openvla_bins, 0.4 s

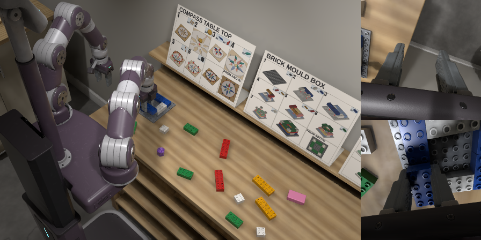R -155 -64 1929, -2 67 75, 65 -56 51, 31. L -356 -184 1915, -2 67 74, -85 -41 34, 48. Base. Camera 1448, 2 -66 -75

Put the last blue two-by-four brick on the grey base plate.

129 129 127 128 128 128 0 128 128 128 128 128 128 132 128 128 128
